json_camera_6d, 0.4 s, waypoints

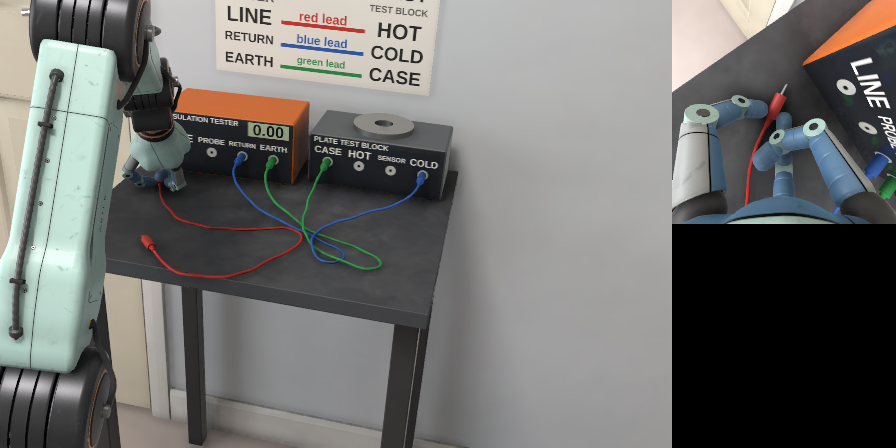R -290 -74 1296, -6 51 86, 98 -15 15, 17, tips 0 -29 137, -18 -10 95, 0 0 141. Camera 1366, 6 -88 -47
{"arm": {"position": [-0.290, -0.074, 1.296], "rotation": [-0.201, -0.847, 0.492, 0.978, -0.145, 0.149], "gripper": 0.017, "thumb": [0.000, -0.029, 0.137], "index": [-0.018, -0.010, 0.095], "middle": [0.000, 0.000, 0.141]}}

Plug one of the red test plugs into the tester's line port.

{"arm": {"position": [-0.290, -0.073, 1.296], "rotation": [-0.203, -0.847, 0.492, 0.978, -0.148, 0.148], "gripper": 0.000, "thumb": [0.000, -0.013, 0.137], "index": [-0.018, -0.010, 0.096], "middle": [-0.001, 0.000, 0.142]}}
